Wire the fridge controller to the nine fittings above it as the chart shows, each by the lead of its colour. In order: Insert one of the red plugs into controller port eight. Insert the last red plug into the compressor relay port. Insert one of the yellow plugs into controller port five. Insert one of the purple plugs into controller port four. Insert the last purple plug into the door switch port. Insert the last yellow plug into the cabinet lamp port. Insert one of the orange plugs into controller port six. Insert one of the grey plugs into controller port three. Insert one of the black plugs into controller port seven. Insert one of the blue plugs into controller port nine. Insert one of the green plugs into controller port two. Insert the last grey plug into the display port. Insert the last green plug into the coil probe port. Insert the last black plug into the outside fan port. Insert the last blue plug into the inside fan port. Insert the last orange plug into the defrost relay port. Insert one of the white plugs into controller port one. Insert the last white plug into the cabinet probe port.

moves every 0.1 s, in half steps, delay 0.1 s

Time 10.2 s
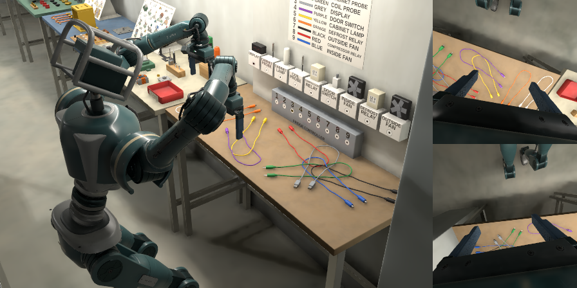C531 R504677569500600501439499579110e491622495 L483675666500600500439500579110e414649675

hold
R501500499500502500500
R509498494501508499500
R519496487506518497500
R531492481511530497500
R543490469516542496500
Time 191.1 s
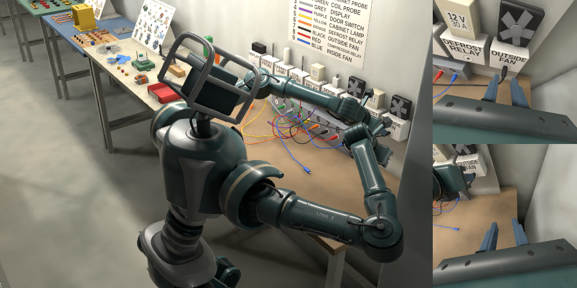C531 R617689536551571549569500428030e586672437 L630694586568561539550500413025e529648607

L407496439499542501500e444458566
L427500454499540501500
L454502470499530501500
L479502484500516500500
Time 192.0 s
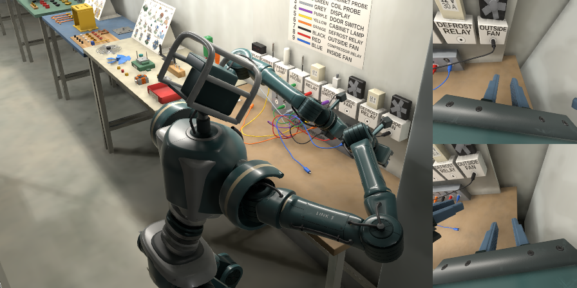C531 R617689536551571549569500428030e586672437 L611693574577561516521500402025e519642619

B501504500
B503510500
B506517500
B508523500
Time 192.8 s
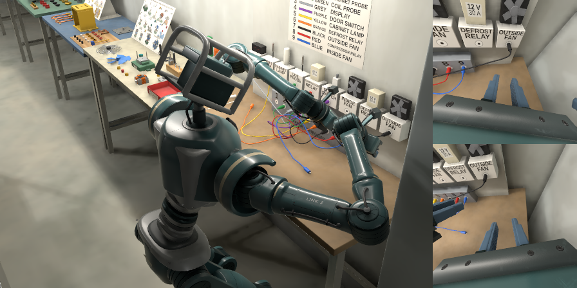C531 R613689553551571549569500428030e582672455 L607693592577561516521500402025e515642637

B511533500
B510531500
B509527500
B507522500
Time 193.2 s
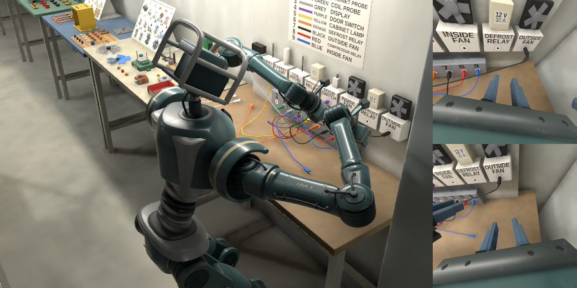C531 R610689566551571549569500428030e579672466 L604693604577561516521499402025e512642647

B505516500
B502508500
hold
hold
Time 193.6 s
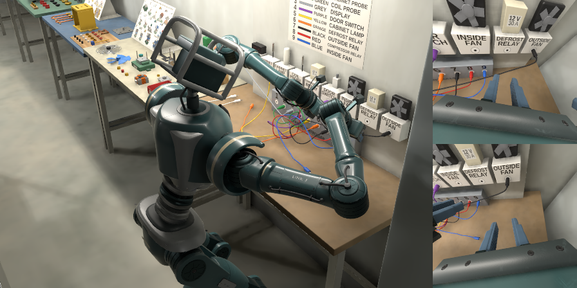C531 R608689572551571549569500428030e577672473 L602693610577561516521499402025e510642655

L501500499
hold
hold
hold
R509500486 L491512503500512500500
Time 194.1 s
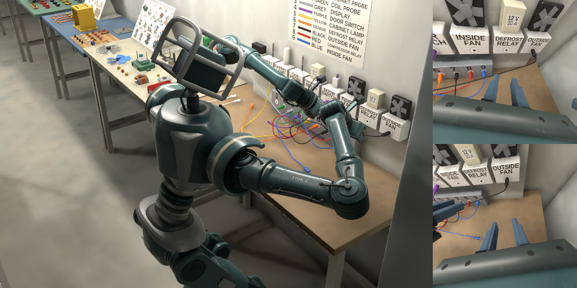C531 R609689571551571549569500428030e577672473 L603693610577561516521500402025e510642654

R520500466 L480526508500528503500
R539500437 L463548517500552506500
R550500417 L452564519500570506500e437538587
R546500424 L453562518500566506500e441524566
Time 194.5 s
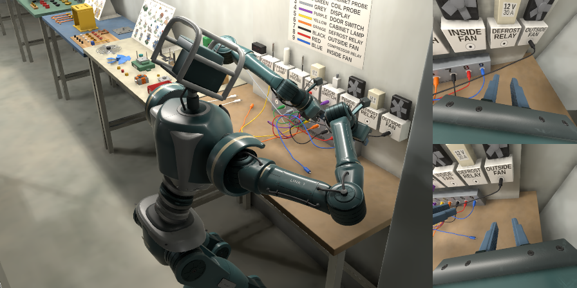C531 R613689564551571549569500428030e573673467 L599699611578563501501500400025e505646664

R533500445 L463546511501550504500e460504533
R529500455 L469538511503544503500
R526500458 L470538512503542503500
R524500462 L472538514503540503500e477560539
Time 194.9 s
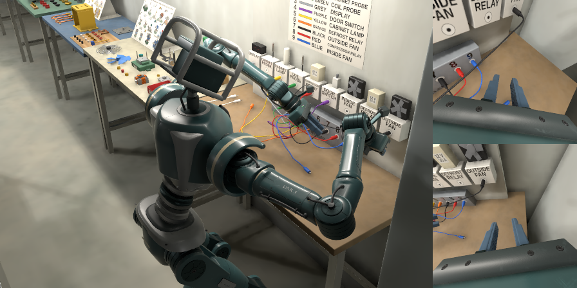C531 R621689551551571549569500428030e565675459 L590710614569566470460500408025e495649674

R519500471 L470542512503544503500e478606549
R513500479 L466546514504546504500e474618545
R512500483 L464546515504548504500e478612529
R510500485500502500500e496500496 L464552512503550503500e487604515
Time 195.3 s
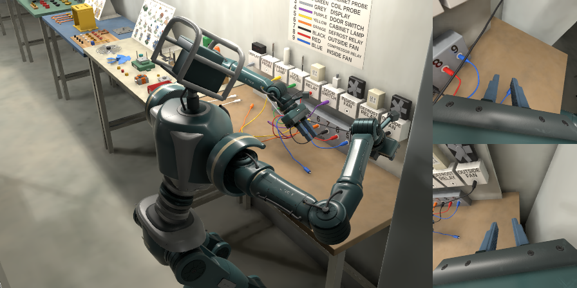C531 R625689544551571549569500428030e562676456 L583718617555568451434500425025e490667683

L465570509504552501500e499586501
L469580505504546501500e507566493
R500500500 L483572497503530500500
L494558494503514500500
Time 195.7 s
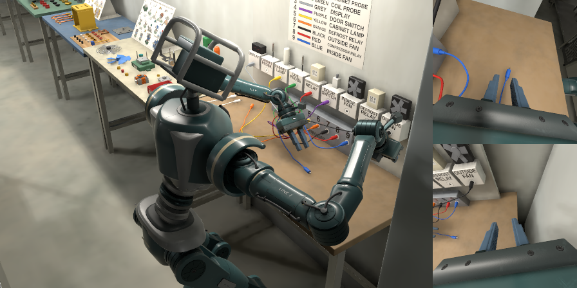C531 R626689542551571549569500427030e561676456 L576734619531570436410500456025e489688683

L500536494
L500518497
hold
hold
